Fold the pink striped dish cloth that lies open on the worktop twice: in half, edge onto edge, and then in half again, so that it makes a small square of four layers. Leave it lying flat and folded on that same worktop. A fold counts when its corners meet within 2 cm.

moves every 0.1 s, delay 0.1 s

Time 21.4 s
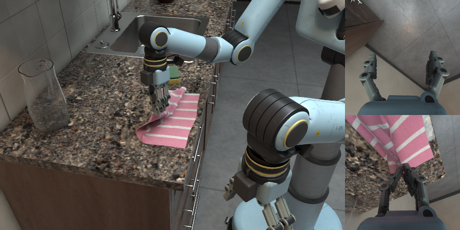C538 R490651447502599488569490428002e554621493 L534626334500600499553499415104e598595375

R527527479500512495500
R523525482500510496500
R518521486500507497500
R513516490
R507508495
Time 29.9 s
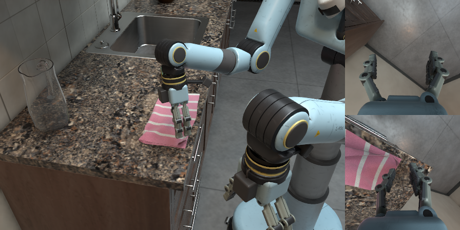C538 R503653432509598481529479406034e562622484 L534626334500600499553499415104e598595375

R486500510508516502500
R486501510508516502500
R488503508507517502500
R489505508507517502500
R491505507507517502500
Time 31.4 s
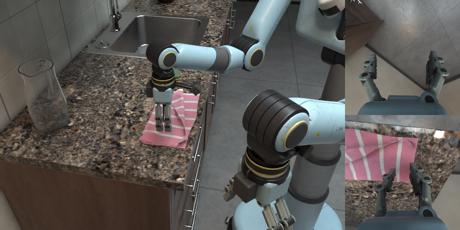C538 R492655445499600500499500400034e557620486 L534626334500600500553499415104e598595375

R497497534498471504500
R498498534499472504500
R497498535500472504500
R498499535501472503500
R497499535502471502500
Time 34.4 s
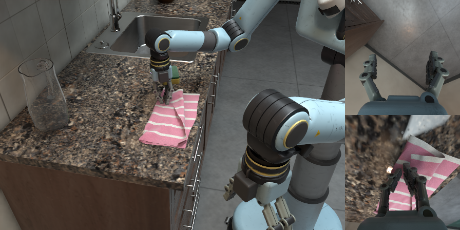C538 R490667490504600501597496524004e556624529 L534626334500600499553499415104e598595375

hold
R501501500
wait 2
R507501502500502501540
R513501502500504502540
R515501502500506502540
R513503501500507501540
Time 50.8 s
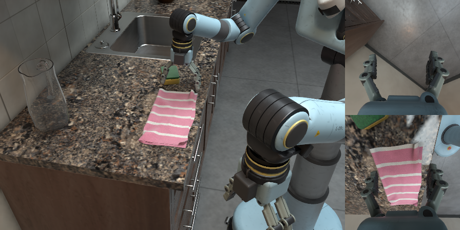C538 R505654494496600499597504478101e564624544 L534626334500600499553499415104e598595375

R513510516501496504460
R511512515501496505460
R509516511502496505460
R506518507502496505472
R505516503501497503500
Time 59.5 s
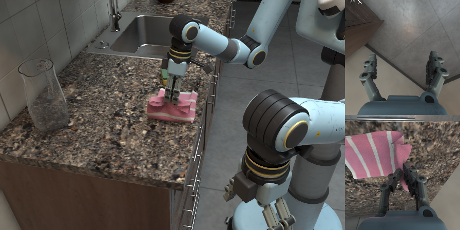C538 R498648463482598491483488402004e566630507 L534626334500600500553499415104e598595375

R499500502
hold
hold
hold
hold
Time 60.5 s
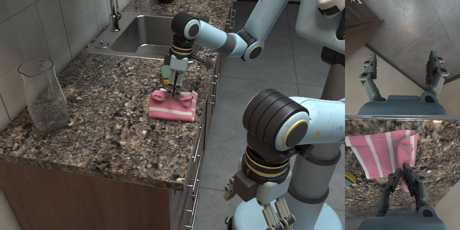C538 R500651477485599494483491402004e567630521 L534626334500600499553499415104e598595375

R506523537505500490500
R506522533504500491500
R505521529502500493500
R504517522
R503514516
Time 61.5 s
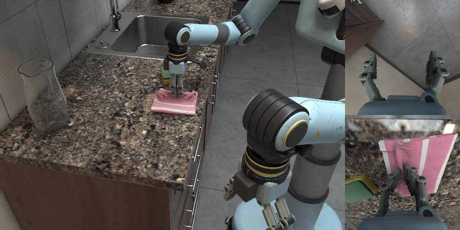C538 R503665496500600500482500402004e565625543 L534626334500600499553499415104e598595375

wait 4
R501500499
hold
hold
hold
R500499500500500500518
hold
hold
hold
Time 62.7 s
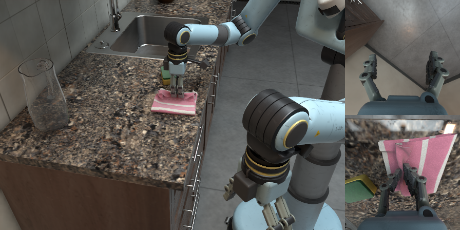C538 R503665496500600500482500402004e565625543 L534626334500600499553499415104e598595375

hold
hold
hold
hold
R500497500
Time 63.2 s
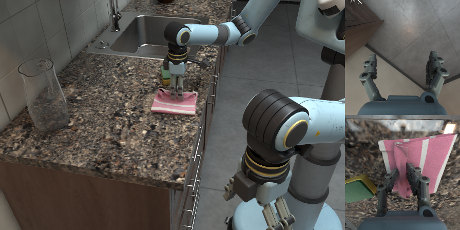C538 R503665496500600500482500402022e565625543 L534626334500600499553499415104e598595375

R500491500
R499485497
R497481491
R494485484
R492494477
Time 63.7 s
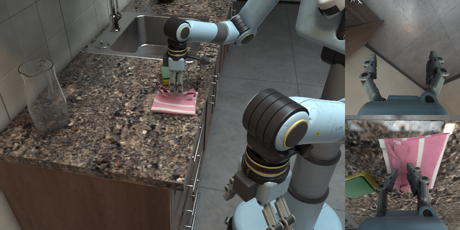C538 R503660495500600500482500402022e563624542 L534626334500600499553499415104e598595375

R493508477
R495518481
R497521489
R499518496
R500512500
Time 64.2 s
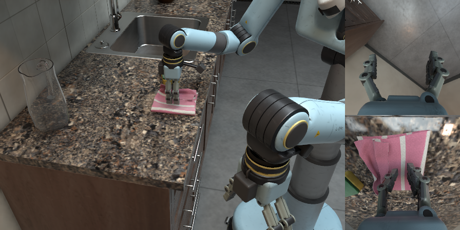C538 R499663485500600500482500402022e563628528 L534626334500600499553499415104e598595375

hold
hold
hold
R501501506501500500540
R502502511502500499540
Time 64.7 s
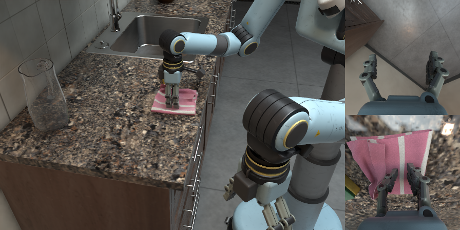C538 R499667485500600500482500402022e564628528 L534626334500600499553499415104e598595375

R503503514501500499540
R503503514500500500540
R502504511500500500540
R501504507500500500530
R501503503
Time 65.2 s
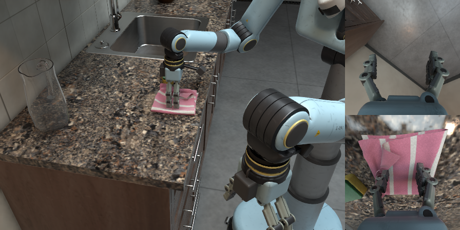C538 R500667491500600501482501402076e565627534 L534626334500600499553499415104e598595375

R501501501
R501496500
R500490500
R500479501
R500470502500500501500
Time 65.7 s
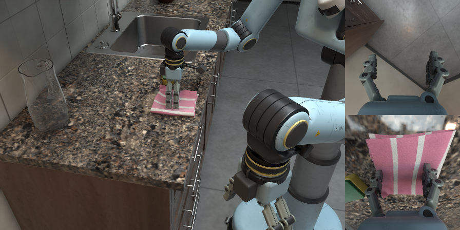C538 R500666491500600501482501402085e564627535 L534626334500600499553499415104e598595375

R501466504499500505500
R502468506498500507500
R503480505499500505500
R501492503
hold
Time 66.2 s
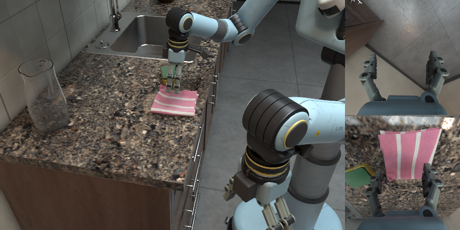C538 R501652493492600500482498402085e562623542 L534626334500600500553499415104e598595375

R500500500
hold
R501499502500493500508
R502500506500481500500
R503500508501472499500
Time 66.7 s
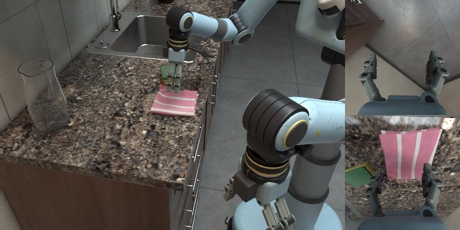C538 R501652494493600500485499401086e561623543 L534626334500600499553499415104e598595375

R503501509501468499500
R502501508501467499500
R502502508501467499500
R503502507501468498500
R502503506501468499500
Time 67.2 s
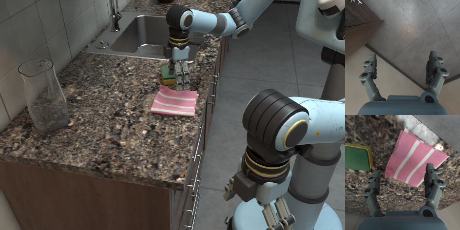C538 R502652498495600498538500408093e561620550 L534626334500600500553499415104e598595375

R502504505501468499500
R502504504501468499500
R502504504501467499500
R501505503501467499500
R501506503501468499500
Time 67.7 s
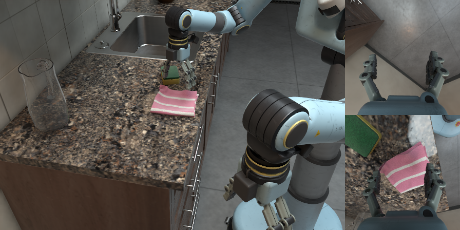C538 R503654500498600498582501443093e561619553 L534626334500600499553499415104e598595375

R501506501501468499500
R501505501501474499500
hold
hold
R500499500500500501500
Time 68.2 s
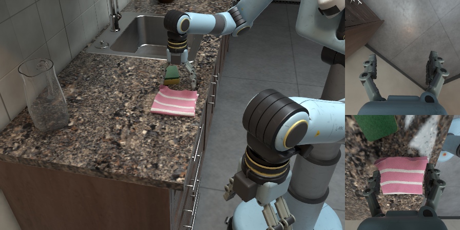C538 R503657501500600500599500486093e562619552 L534626334500600499553499415104e598595375

hold
hold
R501510501
R501519501
R501523502
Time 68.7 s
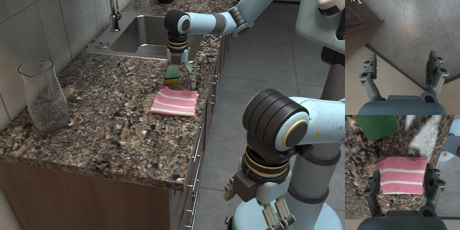C538 R503658501500600500599500486093e562620552 L534626334500600499553499415104e598595375

R500519503500500500500
R501516504
R501512503
R501506501
hold
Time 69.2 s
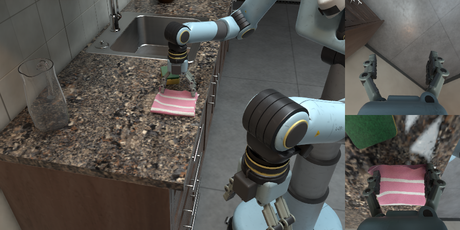C538 R503668502500600500599500486093e566622551 L534626334500600499553499415104e598595375

hold
hold
R500495500
R500488501
R500474502
R500462503
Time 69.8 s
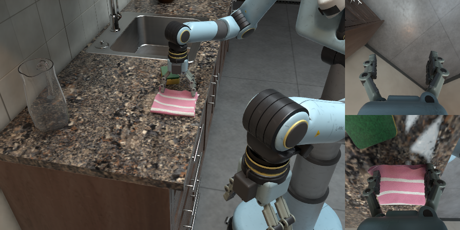C538 R503666502500600500599500486093e566621551 L534626334500600499553499415104e598595375

R498456506
R497456510
R497457514
R497460516
R498474511
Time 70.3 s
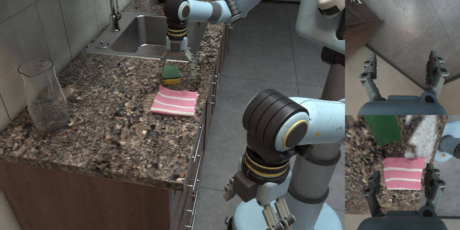C538 R502646506499600500599501486093e556610562 L534626334500600500553499415104e598595375

R499489505
hold
hold
hold
hold
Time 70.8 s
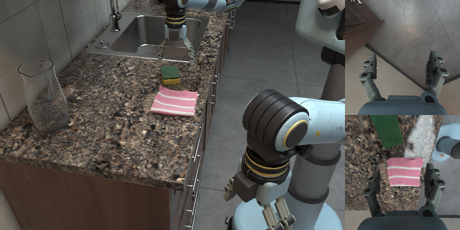C538 R502639509500600500599500486093e553603567 L534626334500600499553499415104e598595375

hold
hold
hold
hold
hold
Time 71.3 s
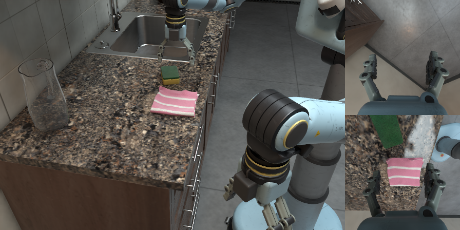C538 R502639509500600500599500486093e553603567 L534626334500600499553499415104e598595375

hold
hold
hold
hold
hold
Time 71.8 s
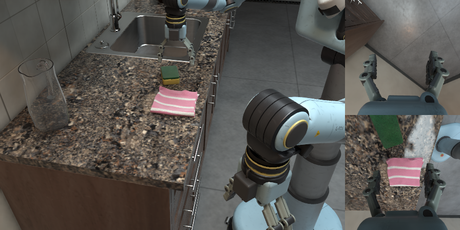C538 R502639509500600500599500486093e553603567 L534626334500600499553499415104e598595375

done
